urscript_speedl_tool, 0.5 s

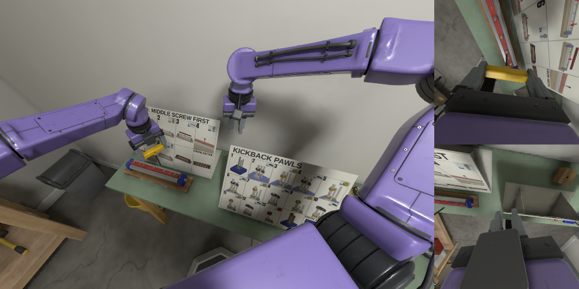R 65 368 383, 0 100 0, 100 0 1, 22. L -247 457 357, -1 100 0, 73 1 68, 83. Base. Camera 692, 0 76 65, 100 0 0

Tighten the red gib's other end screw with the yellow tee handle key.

speedl(in_tool([0.000, 0.000, 0.000, 0.00, 0.00, 0.00]), a=5) # right
rq_move(194) # right
speedl(in_tool([-0.084, 0.036, 0.011, 0.00, 0.00, -1.10]), a=5) # left
rq_move(56) # left
set_base([0.000, 0.000, 0.000])
